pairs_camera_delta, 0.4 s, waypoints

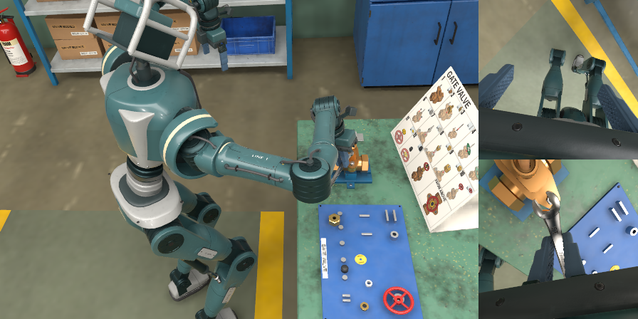R 304 7 1425, 34 70 63, 77 18 -61, 14. L -79 -332 1582, 9 68 72, 53 58 -62, 110. Base. Camera 1196, -9 -68 -72

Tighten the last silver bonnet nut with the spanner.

R: position x=+17 y=+22 z=+2 rotation rx=-1.3 ry=-6.1 rz=-8.3 grip=-14 | L: position x=+0 y=+0 z=+0 | base forward=+0 left=+0 turn_left=+0.0
